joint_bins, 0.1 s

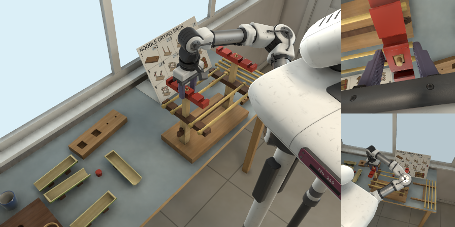R joints 40 105 -68 122 -65 100 -110, 573 154 322, 0 0 -100, -29 96 0, 48. Torso joints 681. Base. Camera -159 610 1100, 61 -32 -72, -47 -88 0

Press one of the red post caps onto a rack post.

128 130 132 125 132 131 127 112 128 128 128 128
